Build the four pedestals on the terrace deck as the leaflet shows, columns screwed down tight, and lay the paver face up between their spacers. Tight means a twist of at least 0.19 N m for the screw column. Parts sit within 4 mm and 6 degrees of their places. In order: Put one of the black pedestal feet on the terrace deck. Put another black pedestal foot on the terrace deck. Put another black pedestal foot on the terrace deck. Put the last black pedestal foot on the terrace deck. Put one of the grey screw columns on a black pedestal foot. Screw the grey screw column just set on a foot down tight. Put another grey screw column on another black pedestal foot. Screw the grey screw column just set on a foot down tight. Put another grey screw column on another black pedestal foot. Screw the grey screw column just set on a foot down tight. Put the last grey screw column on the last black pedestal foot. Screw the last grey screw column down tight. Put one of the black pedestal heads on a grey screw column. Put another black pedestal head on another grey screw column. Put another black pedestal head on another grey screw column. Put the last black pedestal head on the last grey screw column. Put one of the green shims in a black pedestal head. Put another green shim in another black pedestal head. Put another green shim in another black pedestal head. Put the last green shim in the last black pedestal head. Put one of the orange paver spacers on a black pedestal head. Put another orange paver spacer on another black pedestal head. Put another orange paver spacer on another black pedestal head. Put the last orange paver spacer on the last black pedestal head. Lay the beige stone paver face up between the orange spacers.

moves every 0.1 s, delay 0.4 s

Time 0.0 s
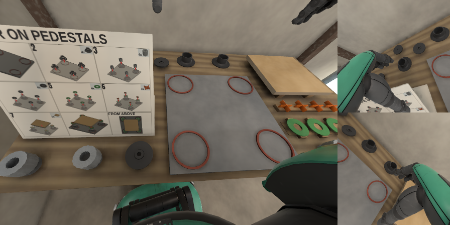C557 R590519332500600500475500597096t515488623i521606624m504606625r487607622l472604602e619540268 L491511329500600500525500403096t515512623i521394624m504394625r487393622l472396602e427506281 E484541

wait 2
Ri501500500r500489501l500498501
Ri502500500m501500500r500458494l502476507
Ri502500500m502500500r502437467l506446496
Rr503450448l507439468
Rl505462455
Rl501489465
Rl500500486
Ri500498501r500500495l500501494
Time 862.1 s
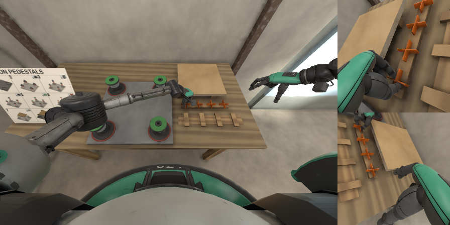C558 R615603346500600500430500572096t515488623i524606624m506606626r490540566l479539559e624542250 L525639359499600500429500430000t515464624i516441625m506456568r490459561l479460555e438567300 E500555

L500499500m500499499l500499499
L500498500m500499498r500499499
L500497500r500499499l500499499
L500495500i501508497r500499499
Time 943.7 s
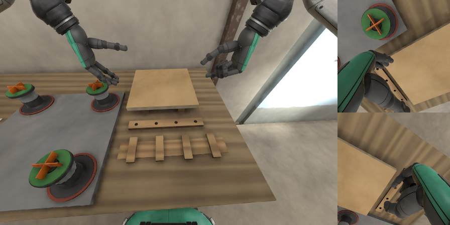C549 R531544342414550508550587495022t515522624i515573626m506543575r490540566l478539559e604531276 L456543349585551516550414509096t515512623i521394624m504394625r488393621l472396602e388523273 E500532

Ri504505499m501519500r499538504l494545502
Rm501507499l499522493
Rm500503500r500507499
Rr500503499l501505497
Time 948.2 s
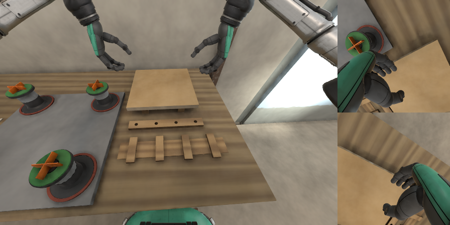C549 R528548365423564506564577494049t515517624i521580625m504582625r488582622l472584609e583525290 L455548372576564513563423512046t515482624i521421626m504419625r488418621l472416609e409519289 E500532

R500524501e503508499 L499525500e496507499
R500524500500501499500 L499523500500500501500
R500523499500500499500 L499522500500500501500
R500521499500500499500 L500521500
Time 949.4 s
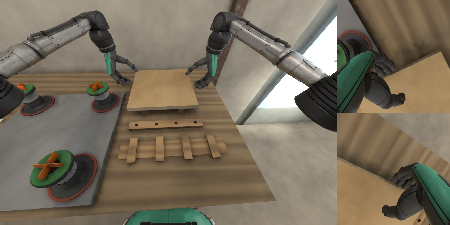C549 R527570371429570507569572493054t515513625i521581625m504582626r488582622l472584609e579532292 L454570378571569513568428512054t515488624i521419625m504419625r488418621l472416609e414526292 E500532

hold
R499499499 L500499499
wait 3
L500500500
R501501500 L500501500
R501503500 L500503500
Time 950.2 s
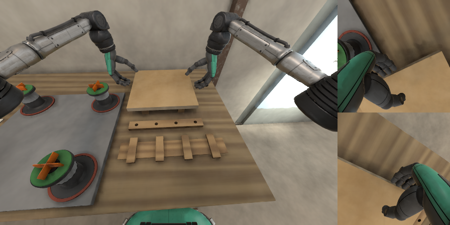C549 R527570371429570507569572493054t515513625i521581625m504582626r488582622l472584609e579532292 L454570377571569513568428512054t515488624i521419625m504419625r488418621l472416609e414526292 E500532

R500505500 L500505500
R500507500 L500507500
R500509500 L500509500
R500510500 L500510500
R500510500 L500510501
R501510500 L500510501
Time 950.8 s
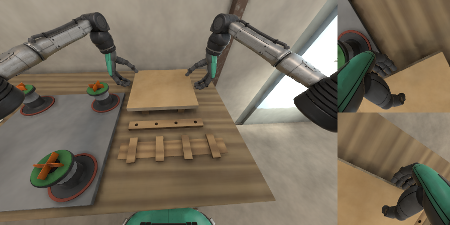C549 R527571371429570507569572493054t515513625i521581625m504582626r488582622l472584609e579533292 L454572378571569513568428512054t515488624i521419625m504419625r488418621l472416609e414527292 E500532

R501510501 L500510500
R500510501 L500510500
R499509500 L500510500
R498508500500500501500 L502509500
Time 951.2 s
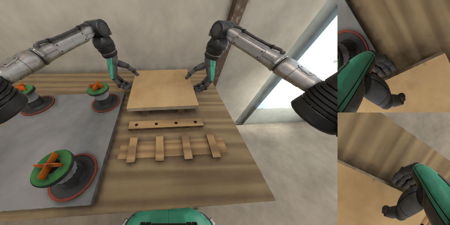C549 R527576371428570507569572493054t515513625i521581625m504582626r488582622l472584609e579535292 L454576378571569513568428512054t515488624i521419625m504419625r488418621l472416609e414529292 E500532

R497507500500500502500 L505507500500499498500
R494506500501500504500 L507505501501499496500
R492504499501500505500 L507503501501500496500
R493502499500500504500 L506502500501500496500
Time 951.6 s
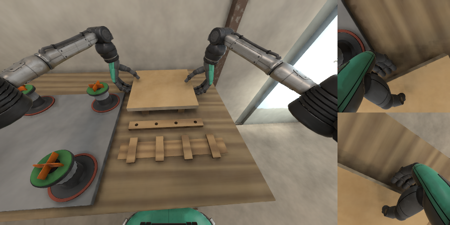C549 R527580371429570507569572493054t515513625i521581625m504582626r488582622l472584609e579537292 L454580378571569513568428512054t515488624i521419625m504419625r488418621l472416609e414531292 E500532

R495501500500500503500e502500500 L506501500501500496500
R496501500500500502500 L504501500e498499500
R498500500 L502500500500500499500
R499499500500500501500 L501497500
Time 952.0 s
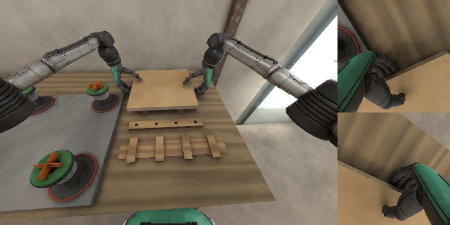C549 R525583371425566507566575494054t515513625i521581625m504582626r488582622l472584609e579539291 L457583378574566514565425512054t515488624i521419625m504419625r488418621l472416609e415533292 E500532

R500500499
hold
hold
Rt500503500i500497500m500497500r500497500l500498500 Lt500496500i500503500m500503500r499503500l500502500
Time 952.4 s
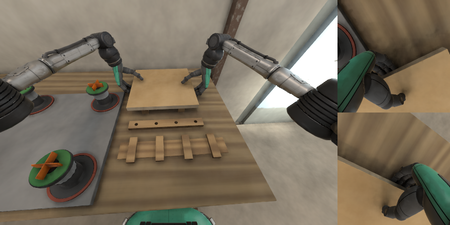C549 R523583371423564507563577494054t515513625i521581625m504582626r488582622l472584609e579538291 L459583378576563515562423512054t515488624i521419625m504419625r488418621l472416609e414532292 E500532

Rt500505500i500495500m500495500r500495500l500495500 Lt500494500i500505500m500505500r499505500l500505500
R500498499i500495500m500495500r500495500 Li500505500m500505500r500505500
Rt500504500i500495500m500495500r500495500l500496500 Lt500496500i500505500m500505500r500505500l500504500
Rt500504500i500495500m500495500r500495500l500495500 Lt500497500i500505500m500505500r500505500l500505500
Rt500504500i500495500m500495500r500495500 Lt500497500i500505500m500505500r500505500
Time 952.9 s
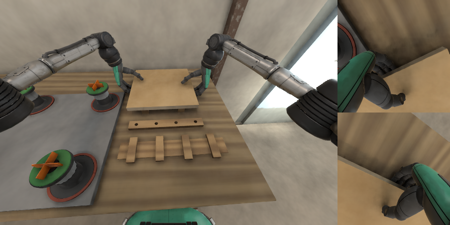C549 R523583371423563507563578494053t515513625i521581625m504581626r488581622l472584609e579539291 L459583378576563515562422512053t515487624i521419625m504419625r488419621l472416609e414532292 E500532

Rt500505500i500495500m500494500r500495500l500501500 Lt500497500i500505500m500505500r500505500l500505500
R500499500t500505500i500495500m500494500r500495500 Lt500497500i500506500m500505500r500505500l501500500
Rt500500499i500495500m500494500r500495500 L500499499t500502500i500506500m500505500r500505500l500499500
Ri500495500m500494500r500495500 Li500506500m500505500r500505500
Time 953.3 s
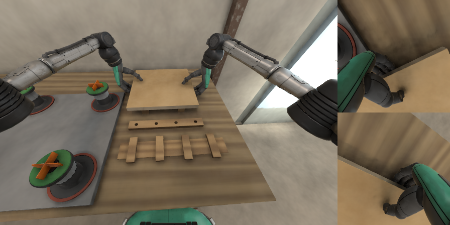C549 R523582371423563507563578494040t515519625i521574625m504574626r488575622l472578609e579538291 L459583378576563515562422512040t515481624i521426626m504426625r487425622l472423609e414532292 E500532

R500499499i500497500m500494500r500495500 L500499500i500506500m500505500r500505500
R499498499i500501500m500494500r500495500 L500498500i500501500m500505500r500505500
Ri500501500m500497500r500500499 Lm500505500r500505500
Rt501511498i500493498m500497498r500497499 Lm500505500r501500500
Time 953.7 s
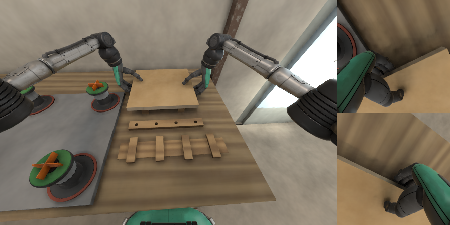C549 R523582371423563507563578494030t515522625i521568625m504567626r488568622l472579609e579538291 L459583378576563515562422512032t515480624i521433626m504433625r487432621l473424609e414533292 E500532

Rt502523494i499486496m500494496r500496499l500499500 Lt500493499i500506498m500501499r500502499
Rt503531490i499481494m500491495r500495499 Lt501481497i499512497m500504498r500504499l500501500
Ri499483495m500490496r501494498l500498500 Lt502470492i499517494m500507496r500505498
Rm501489496 Lt503470491i499518494m500509496r501506498l501502500
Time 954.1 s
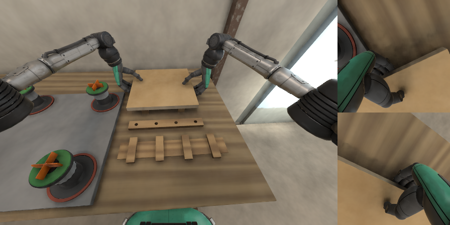C549 R523582371423563507563578494029t515521624i521567626m504562626r488566622l472579609e579538291 L459583378576563515562423512030t515482624i521435626m504438626r487436622l472423609e414532292 E500532

Lt503470490i499520494m501511496
Ri500483495l501498500 Ll500502500
hold
Li500519493l500502500
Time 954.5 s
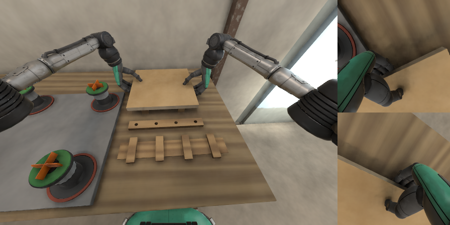C549 R523582371422563507562578494022t515526623i521564625m504562625r487565622l472578609e579538291 L459583378576563515562422512023t515476624i521437625m504439625r487436622l472424609e414532292 E500532

hold
R499498500
hold
hold
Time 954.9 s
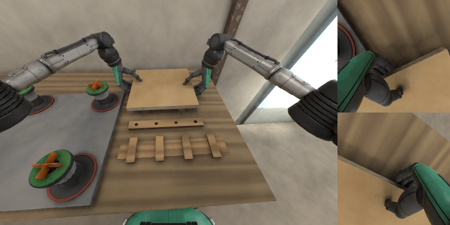C549 R523582371422562508562578494022t516526623i522564625m505562626r488565622l473577609e580539291 L459583378577562515561422511022t515476624i520438625m505440626r488437622l472425609e413533291 E500532

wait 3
R499497500 L501497499
R499496500 L501496499
R499495499 L501495499
R499494499 L501493499
R499492499 L501492499
R499491499 L501491499
R500490500 L501489499
R500488499 L501488499
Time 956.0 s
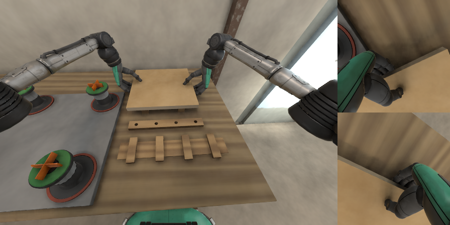C549 R523582371422562507562578494022t516526623i522564625m505562626r488565622l473577609e580539290 L459582378577562515561422512022t515476624i521438625m505440626r488437622l472425609e413533291 E500532

R500487498501500499500 L501487498
R499487497t502527490m500490495r500495498 L500487496
R500488496 L501487496
R500489496 L501488496
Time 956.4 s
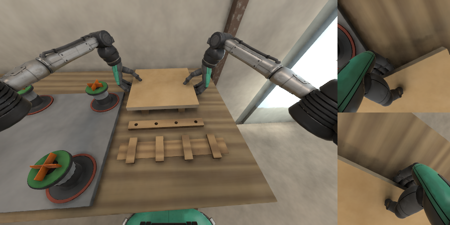C549 R523582370422562507562578493022t516527623i522565625m505562626r488566622l473578609e580538290 L459582378577562515561422512021t515475624i521437625m505439626r488436622l472424609e413532290 E500532

R501486497 L499486496
hold
L499488497
hold
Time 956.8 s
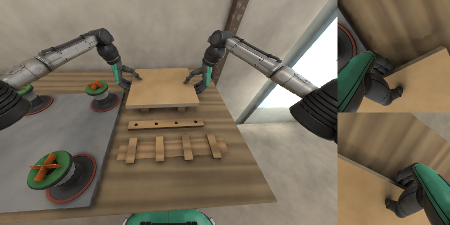C549 R523580370422562508561579494021t516529623i522567626m505563626r488567622l473578609e580538290 L459581378577562515561422512021t516473623i521436625m505438626r488436622l472424609e413532290 E500532

hold
hold
hold
hold
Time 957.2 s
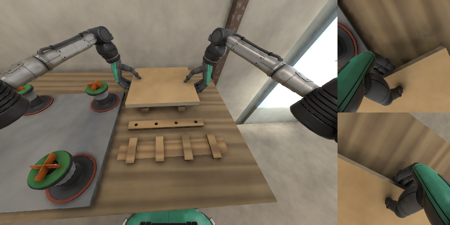C549 R523579371422562508561579494021t516529623i522567626m505564626r488567622l473578609e580537290 L459579378577562515561421512021t516473623i521436625m505438626r488436622l472425609e413531290 E500532

R501492496
R501491496 L499491496
R501489496 L500489496
R500488495 L500487496
R501486495 L499486496501500501500
R501485495 L499485495
R501483495501500497500 L499484495
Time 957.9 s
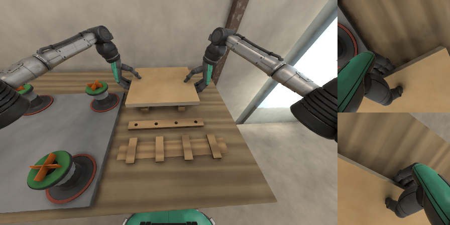C549 R523578371421561508561579494021t516530623i522567626m505564626r488567622l473578609e580537290 L459579378577562515561421512020t516473623i521436625m505438626r488436622l472425609e413531290 E500532

R501482495 L499482495
R501480496501500498500 L499480496501500502500
R501480496501500498500 L500479496
R502479495 L500479495501500502500
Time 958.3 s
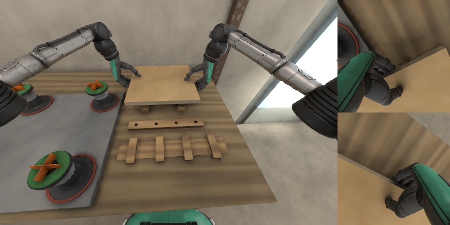C549 R523576370422561508561579494021t516530623i522567626m505564627r488567622l473578609e580536290 L459576378578561515560421511020t516472623i521436625m505438626r488436622l472425609e413530290 E500532

R502478494501499498500 L500479494
R502478494 L499479492
R501480493501500497500 L499480491501500501500
R501481491 L499482490
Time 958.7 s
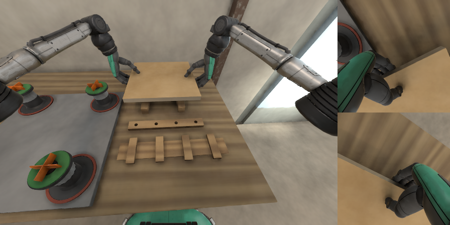C549 R523571370422562509562579495021t516530623i522567626m505564627r488567622l473578609e581534290 L459571378578561516560421510020t516472623i521436625m505438626r488436622l472425609e412528290 E500532

R501482489 L499482488
R502482488501500498500 L500482487
R502483486 L500483486
R502484485e507493497 L500484485
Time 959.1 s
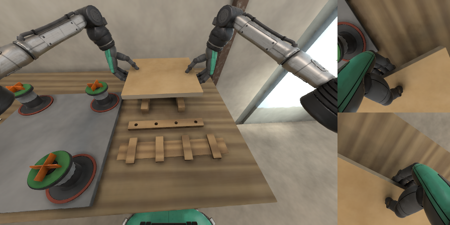C549 R523565369422562510562578496021t516530623i522567626m504564627r488567622l473578609e581532290 L459565377578560517560420509020t516472623i521436626m505438626r488436622l472425609e410527289 E500532

R502484484 L499484484
R502484483 L499484483e492493495
R503485483 L500484483
R503485484 L500485483
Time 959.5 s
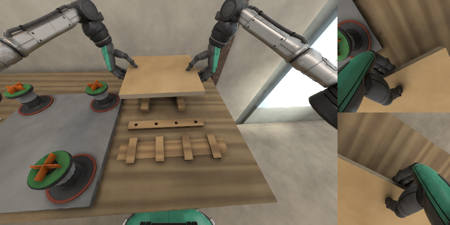C549 R523561366422562510562578497021t516530623i522567626m504564627r488567622l473578609e584531289 L459561373578560517560420509020t516472623i521436626m505438626r488436622l472425609e407526287 E500532

R502485484 L500485484
R501485484 L499485484
R501485484 L499486484
R502486485 L500487485
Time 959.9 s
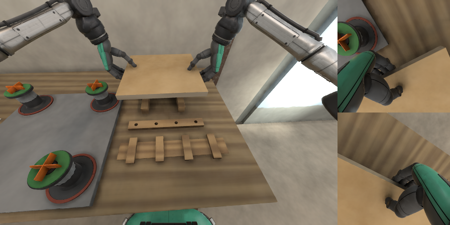C549 R524557361422562510562578497020t516530623i522567626m504564627r488567622l473578609e588530287 L459558367578560517560420509020t516472623i521436626m505438626r488436622l472425609e403524285 E500532

R502487486 L500487487
R502488488 L500487489
R501489489 L500489489
R501490490 L499490490
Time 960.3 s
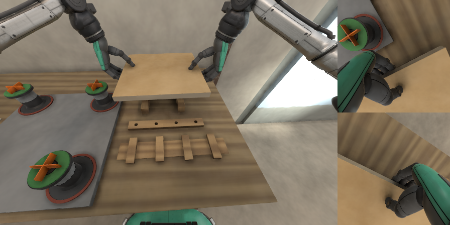C549 R524554356422562510562578497020t516530623i522567626m504564627r488567622l473578609e592530285 L459555363578560517560420509020t516472623i521436626m505438626r488436622l472425609e399524282 E500532

R501490491 L499490492
R502491493 L500490493e501494500
R503492494
hold
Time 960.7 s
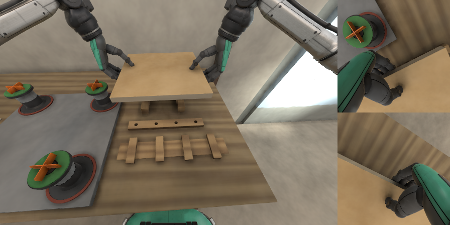C549 R524552352422562510562578497020t516530623i522567626m504564627r488567622l473578609e593530283 L460553359578560517560420509020t516472623i521436626m505438626r488436622l472425609e397523281 E500532

L499493496500500503500
R501493496500500497500
L499492495499500503500
R501492496500499497500 L499492495499500503500
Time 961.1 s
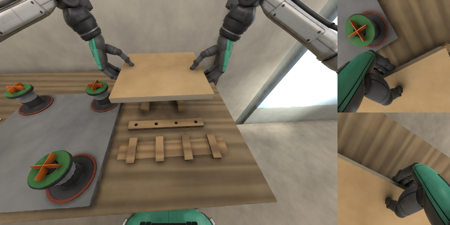C549 R524551351422562510562578497020t516530623i522567626m504564627r488567622l473578609e594530283 L460552358578560517559420509020t516472623i521436626m505438626r488436622l472425609e396523280 E500532

hold
R501493496500500497500 L499493496500500503500
hold
R502493495500500497500
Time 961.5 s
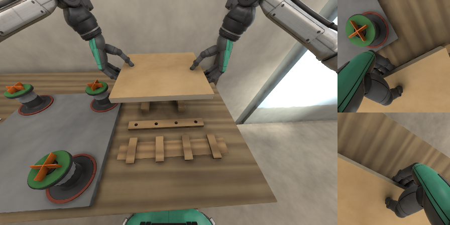C549 R524552351423562510562578496020t516530623i522567626m504564627r488567622l473578609e594530283 L460552358578561516560421509020t516472623i521435626m505438626r488436622l472425609e397523280 E500532

hold
hold
R502492495 L499492495
R502491494 L499491494
R502491493 L499490493
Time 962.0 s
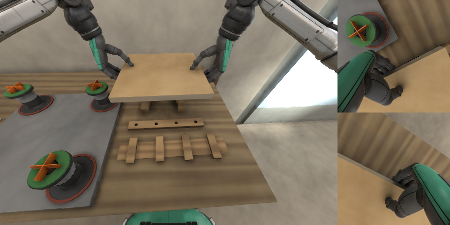C549 R524552351423563510563578496021t516530623i522568626m504564627r488567622l473578609e594530283 L460552358577561516561421509020t516472623i521435626m505438627r488436622l472425609e397523280 E500532

R502491493 L498490493
hold
hold
hold
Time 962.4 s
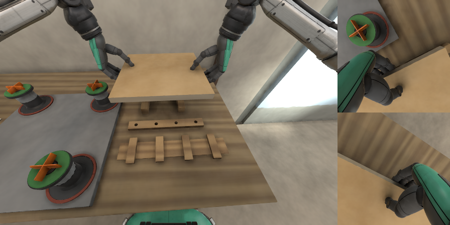C549 R524551350423563510563578496021t516530623i522568626m504564627r488567622l473578609e594530283 L460552358577561516561421509020t516472623i521435626m505438627r488436622l472425609e397522280 E500532

B497502500
B487508500
B475515500
B464522500
B457526500
